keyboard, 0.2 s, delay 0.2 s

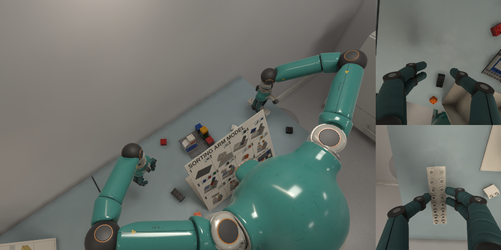R 284 1050 716, 0 100 1, -74 0 -67, 25, tips 0 -22 145, 12 20 146, -12 21 146. L -264 979 338, 0 100 0, 56 0 83, 46, tips 0 32 146, 12 -31 147, -12 -31 147. Base. Camera 1932, -8 86 51, 100 9 0

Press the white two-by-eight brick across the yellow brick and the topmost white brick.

R> a17 r22 s9 q4 x15 L> x1
